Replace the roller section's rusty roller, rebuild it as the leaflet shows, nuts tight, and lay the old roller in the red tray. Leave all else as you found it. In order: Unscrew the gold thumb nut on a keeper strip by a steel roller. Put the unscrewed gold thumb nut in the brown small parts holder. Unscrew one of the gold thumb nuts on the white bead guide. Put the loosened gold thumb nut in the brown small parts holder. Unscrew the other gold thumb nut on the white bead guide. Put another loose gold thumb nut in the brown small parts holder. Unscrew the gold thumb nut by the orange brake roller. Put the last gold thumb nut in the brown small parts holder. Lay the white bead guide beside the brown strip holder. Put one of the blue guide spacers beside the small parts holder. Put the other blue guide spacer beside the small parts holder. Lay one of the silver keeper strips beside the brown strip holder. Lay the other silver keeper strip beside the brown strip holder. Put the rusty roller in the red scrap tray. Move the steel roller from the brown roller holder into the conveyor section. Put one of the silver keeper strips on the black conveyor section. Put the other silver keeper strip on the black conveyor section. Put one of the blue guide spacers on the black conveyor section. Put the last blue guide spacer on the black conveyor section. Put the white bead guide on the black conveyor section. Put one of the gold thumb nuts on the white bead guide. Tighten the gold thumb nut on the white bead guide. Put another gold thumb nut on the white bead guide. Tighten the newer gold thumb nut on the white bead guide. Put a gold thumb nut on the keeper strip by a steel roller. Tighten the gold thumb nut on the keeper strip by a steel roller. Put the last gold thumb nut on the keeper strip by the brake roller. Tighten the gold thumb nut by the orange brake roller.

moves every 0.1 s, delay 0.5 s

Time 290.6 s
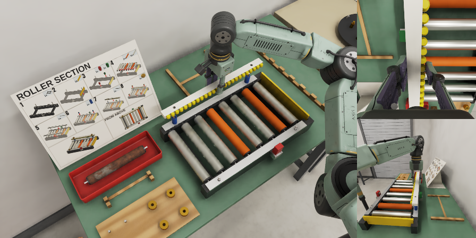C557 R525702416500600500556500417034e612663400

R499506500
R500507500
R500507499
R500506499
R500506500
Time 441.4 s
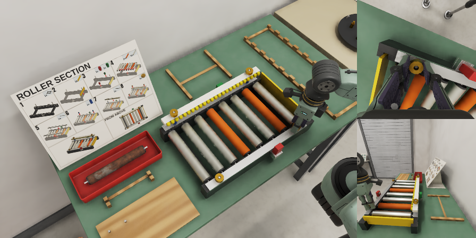C557 R594719387500600500443500418026e677681362

R501500500500537500500
R501500500500546500500e501473486
R501500500500550500500
R501500500500551500500e498470483
R500500500500550500500
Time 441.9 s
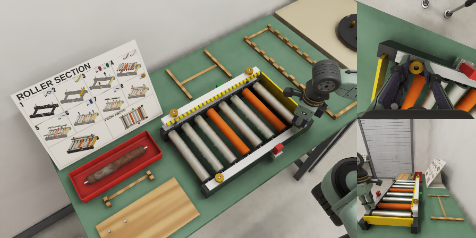C557 R594719387500600500437500422026e678681361

R500500500500551500500e498487492
R500500500500550500500e500499499
R500500500500550500500e499497498
R500500500500550500500e500499500
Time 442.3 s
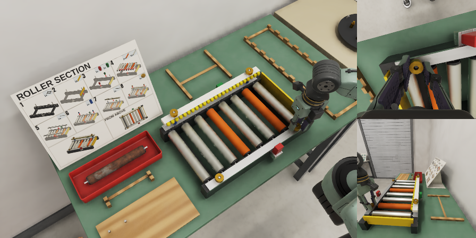C557 R594719387500600500403500476026e678670356

R500500499500549500500e501505503
R499500499500550500500e500500501
R499500499500550500500e500501501
R499500500500550500500e500499499
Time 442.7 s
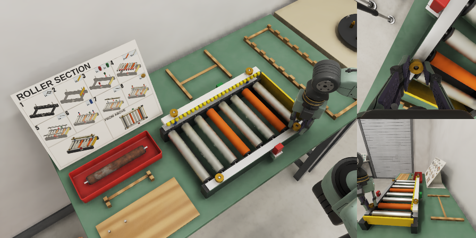C557 R594719387500600500413500550026e677664352

R499500500500551500500e500498499
R499500500500550500500e500500500
R499500500500549501500e501501501
R499500500501549500500e501502501
